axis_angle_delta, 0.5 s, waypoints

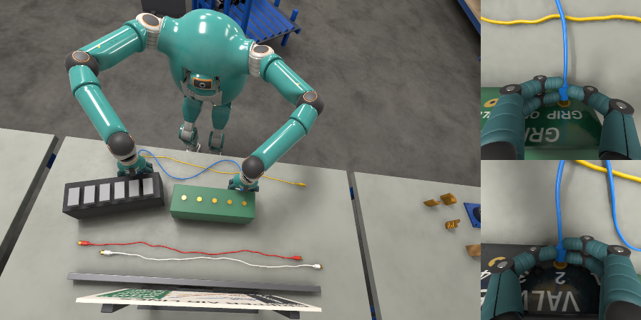R 606 -128 40, 4 1 -100, -47 88 0, 7, tips 0 -13 128, 12 10 130, -12 12 130. L 571 272 47, -3 0 -100, -8 100 0, 5, tips 0 16 131, 12 -4 132, -12 -7 132. Base. Camera 899 176 924, -46 7 -88, -17 97 17

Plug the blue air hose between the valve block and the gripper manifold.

right position: -0.1 -0.1 -0.1; rotation: -0.63 0.71 -0.30 0.1; gripper: 2.3; thumb: 0.0 -0.9 0.2; index: 0.0 1.0 0.1; middle: 0.0 0.9 0.0
left position: -0.1 -0.1 0.0; rotation: -0.14 0.34 -0.93 0.1; gripper: 2.2; thumb: 0.0 0.5 0.0; index: 0.0 -1.5 -0.2; middle: 0.0 -1.3 -0.2
base: 0.0 0.0 0.0
